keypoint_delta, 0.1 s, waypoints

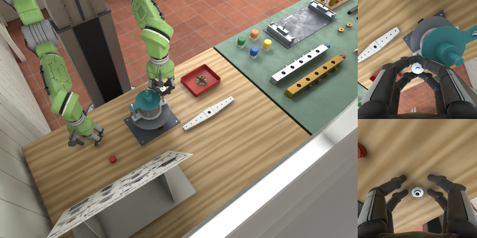R -357 886 445, 0 100 0, -100 0 8, 43, tips 19 -29 147, 18 29 146, -18 30 146, -18 -29 146. L -64 728 573, 0 100 0, -100 0 -3, 0, tips 20 3 145, 18 -6 145, -18 -4 145, -18 6 145. Base. Camera 901, 0 85 52, 100 0 0

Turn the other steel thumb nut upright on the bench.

R500501501493499500507499499t500506500i500495500m500495500r500505500 L500498501500499499500499499t499496498i500509496m500507496r500491496 B500500500
